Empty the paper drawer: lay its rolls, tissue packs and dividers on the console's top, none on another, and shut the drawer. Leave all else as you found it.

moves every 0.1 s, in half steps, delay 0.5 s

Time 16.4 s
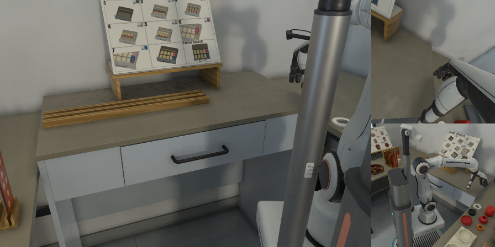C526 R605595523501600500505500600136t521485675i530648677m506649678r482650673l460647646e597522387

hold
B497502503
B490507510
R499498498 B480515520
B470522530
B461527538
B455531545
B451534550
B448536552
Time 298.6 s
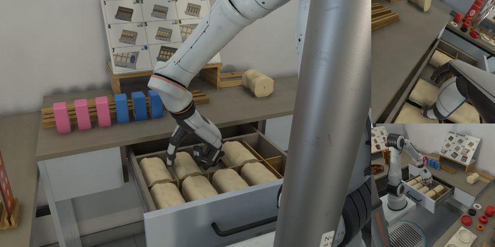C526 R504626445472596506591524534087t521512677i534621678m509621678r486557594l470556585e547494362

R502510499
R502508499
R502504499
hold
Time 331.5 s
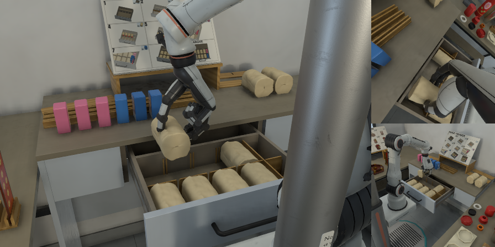C526 R496597445455588484582548530053t521526676i533600678m509601678r486560581l469559574e552494358

R563490578504502500500
R565488582506502500500
R564486580
R561486579506502498500
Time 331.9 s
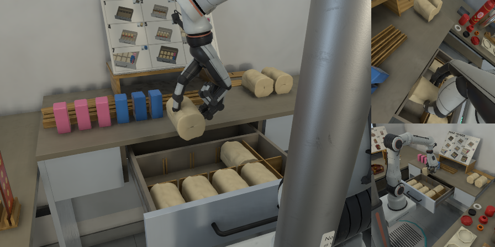C526 R507587455455589487583546531053t521526676i533600678m509601678r486560581l469559574e555493356

R561488577506504498500
R557490579
R553494580506502500500
R543498582
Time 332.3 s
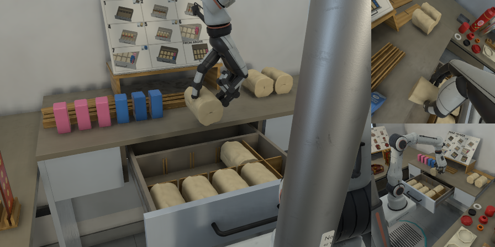C526 R521585472455589490583546531053t521526676i533600678m509601678r486560581l469559574e553494364

R531500583
R523502586
R518504583
R515506580
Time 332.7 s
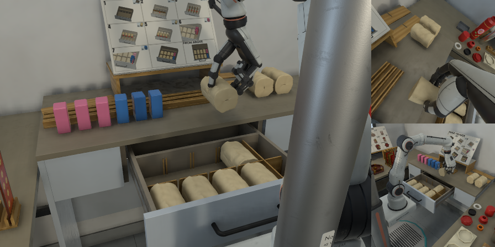C526 R534583490456589492584545531053t521526676i533600678m509601678r486560581l469559574e553497377

R509508578
R500510571502500499500
R491510564499500498500
R487512555
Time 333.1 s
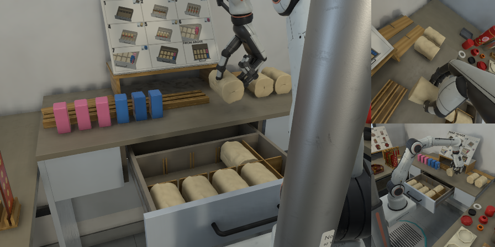C526 R540583509456589493584544531053t521526676i533600678m509601678r486560581l469559574e553505393

R488516546500498500500
R491518532
R493518520
R496516510
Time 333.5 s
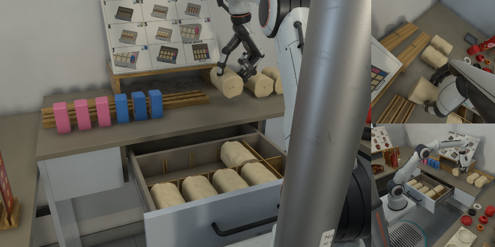C526 R542586525457590492585544531053t521526676i533600678m509601678r486560581l469559574e553517410

R500514504
R501512502
hold
R501500497
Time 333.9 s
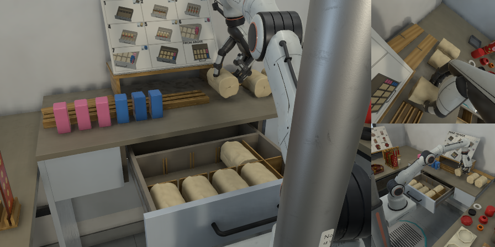C526 R540590534457590491585543531053t521526676i533600678m509601678r486560581l469559574e551532422

hold
hold
hold
hold
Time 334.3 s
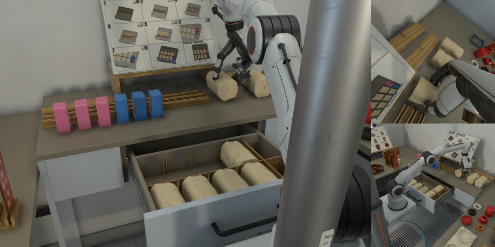C526 R539593536457590491584543532053t521526676i533600678m509601678r486560581l469559574e551534423

hold
R499496496
hold
hold
hold
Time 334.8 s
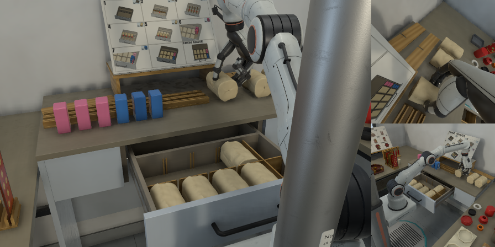C526 R539593536457590491584543532053t521526676i533600678m509601678r486560581l469559574e551534423

hold
hold
hold
hold
hold
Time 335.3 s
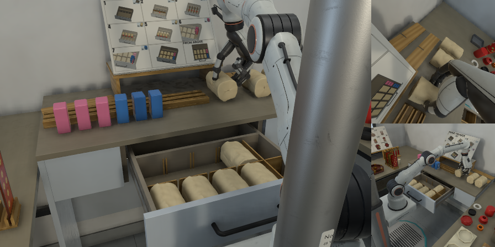C526 R539593536457590491584543532053t521526676i533600678m509601678r486560581l469559574e551533423

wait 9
R500498496
R500502496498500501500
R500506496
R501508497
R501506497
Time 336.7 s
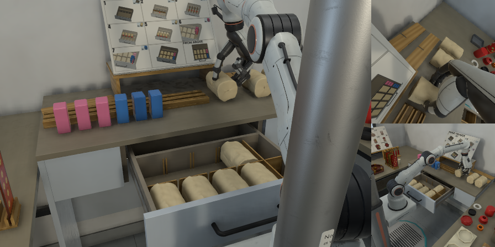C526 R539593536457590491584543532053t521526676i533600678m509601678r486560581l469559574e551533423

R500506496
R500506496
hold
R501500497t500506500
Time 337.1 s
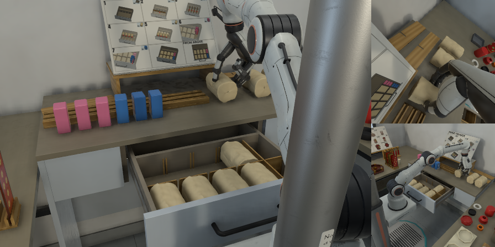C526 R539594535457590490584544531053t521526676i533600678m509601678r486560581l469559574e551534423

hold
hold
Ri500496500m500496500
Ri500498500m500498500r500500501l501499501
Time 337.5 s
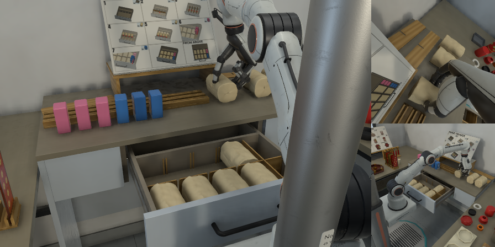C526 R539596535457590491584544531053t521526676i533600678m509601678r486560581l469559574e551533423

Rt500504500i500501500m500501500r500499503l500500503
Rt500496500i500510500m500510500r500498509l500499506
Rt500495500i500511500m500511500r500499506l500499504
Rt500495500i500509500m500509500l500499503
Rt499496500i500504500r500500503l500500502
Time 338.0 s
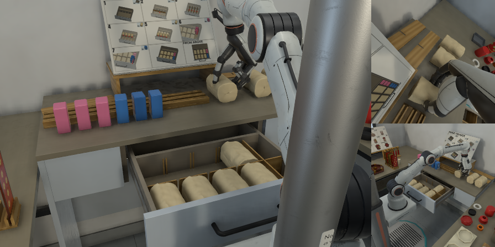C526 R539596535457590491584544531052t521526677i534600678m509600678r486560581l469559574e551533423

Rt500498500i500501500m500501500l500500502
Rt500499500i500501500m500501500r500500503l500500502
Rt500497500i500503500m500503500r500500502l501500502
Rr500499502l501499502
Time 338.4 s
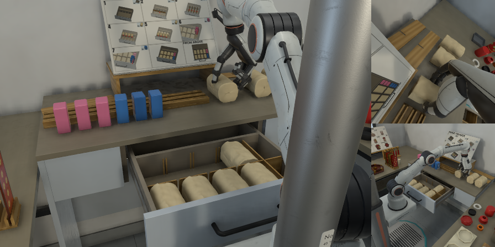C526 R539596535457590491584544531067t522522677i534611678m509611678r486558589l469557579e551533423

hold
Rt500498500i500502500m500502500
Rt500496500i500504500m500504500l501499501
R501496497
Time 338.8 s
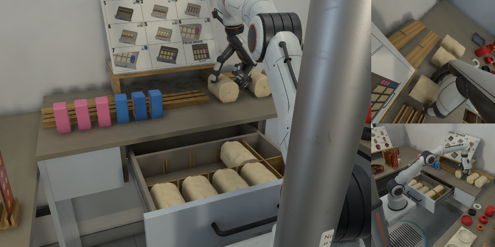C526 R539596535457590490584544531073t521519677i534614678m509614678r486558592l469557582e551533423

R502494499
R504490500
R506490500
R506488500
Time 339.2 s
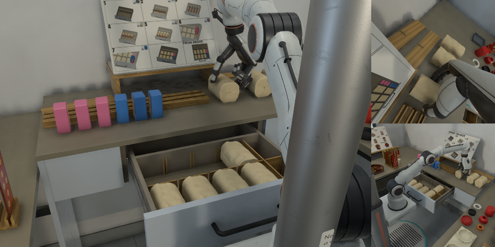C526 R539596535457590490584544531080t521516677i534617678m509618678r486557594l470556584e551533423

R506486500
R506484500
R506484500
R506482500
